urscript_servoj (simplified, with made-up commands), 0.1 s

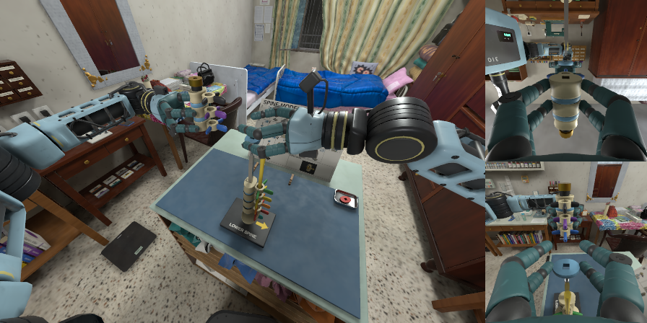R joints 85 56 -63 130 88 -36 103, 426 20 402, 36 89 -28, 93 -38 0, 38, tips 19 -27 131, 19 27 131, -19 28 131, -19 -28 131. L joints 98 53 -96 75 5 89 2, 474 146 403, -35 -94 0, 94 -35 1, 39, tips 18 27 131, 19 -29 131, -19 -27 131, -19 27 131. Torso joints 707. Base. Camera 137 10 583, 73 8 -68, 11 -99 0
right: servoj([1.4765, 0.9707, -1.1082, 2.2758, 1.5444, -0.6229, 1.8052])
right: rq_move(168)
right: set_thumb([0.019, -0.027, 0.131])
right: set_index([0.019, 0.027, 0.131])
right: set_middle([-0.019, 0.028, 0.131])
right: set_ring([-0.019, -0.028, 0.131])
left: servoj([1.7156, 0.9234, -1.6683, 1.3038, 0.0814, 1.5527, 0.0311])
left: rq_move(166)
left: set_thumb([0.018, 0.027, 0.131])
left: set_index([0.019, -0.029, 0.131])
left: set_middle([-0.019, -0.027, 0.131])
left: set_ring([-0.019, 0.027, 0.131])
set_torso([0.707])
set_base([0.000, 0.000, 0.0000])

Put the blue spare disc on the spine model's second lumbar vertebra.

right: servoj([1.4374, 0.9713, -1.1106, 2.2584, 1.6057, -0.6034, 1.7000])
right: set_middle([-0.019, 0.020, 0.129])
right: set_ring([-0.019, -0.019, 0.130])
left: rq_move(199)
left: set_thumb([0.018, 0.012, 0.126])
left: set_index([0.020, -0.002, 0.122])
left: set_middle([-0.018, -0.002, 0.122])
left: set_ring([-0.018, 0.003, 0.123])
set_base([0.000, 0.000, 0.0001])
